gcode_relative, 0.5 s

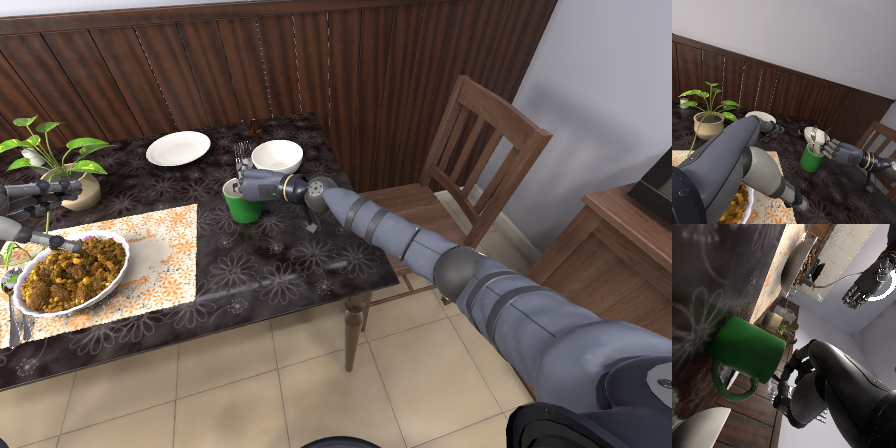R 743 17 119, 96 21 -17, -21 98 5, 0, tips 18 36 107, 19 52 108, 7 44 63, -10 43 56, -22 42 51. L 557 280 243, 22 -82 -53, -97 -11 -22, 96, tips 15 12 123, 21 -106 124, 4 -106 125, -13 -107 122, -28 -104 102. Camera 126 -22 580, 65 -19 -74, -28 -96 0

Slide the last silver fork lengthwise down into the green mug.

T1 G91 G1 X0.0 Y0.0 Z0.0 A0.0 B0.0 C0.0 S12.9
T1 M100 (thumb) -0.5 -9.8 0.0
T1 M100 (index) -1.1 12.2 0.0
T1 M100 (middle) 0.0 -1.1 6.8
T1 M100 (ring) 0.1 -2.8 5.4
T1 M100 (little) -0.2 -1.8 4.3
